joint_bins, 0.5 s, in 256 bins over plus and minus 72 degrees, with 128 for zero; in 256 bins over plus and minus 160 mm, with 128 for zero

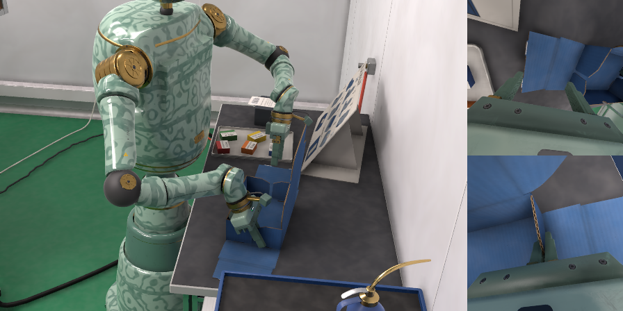R joints 37 47 -66 109 47 -76 75, 454 -207 868, 48 8 -88, 17 -98 1, 2. L joints 48 47 -69 121 86 -89 105, 357 135 929, 6 -29 -95, 19 -94 30, 85. Torso joints 414. Base. Camera 920 -1424 1912, -36 78 -51, 90 43 3

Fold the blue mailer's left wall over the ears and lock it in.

128 128 128 128 128 128 128 0 123 123 128 121 120 136 122 158 128 128 128 128
